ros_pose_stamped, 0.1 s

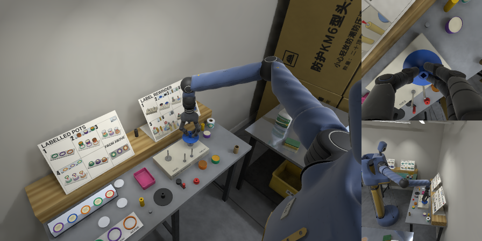R 710 -583 148, -7 2 -100, -91 -40 5, 12, tips 0 -17 176, 15 14 177, -15 20 178. Base. Camera 279 354 1155, 35 -67 -66, -88 -47 0
pose: {position: {x: 0.7099, y: -0.5832, z: 0.1481}, orientation: {x: 0.836, y: -0.547, z: -0.032, w: 0.011}}
gripper: {position: 0.0116}
thumb: {thumb_x: 0.0000, thumb_y: -0.0172, thumb_z: 0.1761}
index: {index_x: 0.0152, index_y: 0.0136, index_z: 0.1773}
middle: {middle_x: -0.0152, middle_y: 0.0203, middle_z: 0.1782}
base: {forward: 0.0000, left: 0.0000, turn_left: 0.000}

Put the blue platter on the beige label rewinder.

pose: {position: {x: 0.7100, y: -0.5832, z: 0.1252}, orientation: {x: 0.836, y: -0.547, z: -0.031, w: 0.009}}
gripper: {position: 0.0000}
thumb: {thumb_x: 0.0000, thumb_y: -0.0104, thumb_z: 0.1733}
index: {index_x: 0.0152, index_y: 0.0114, index_z: 0.1762}
middle: {middle_x: -0.0152, middle_y: 0.0105, middle_z: 0.1744}
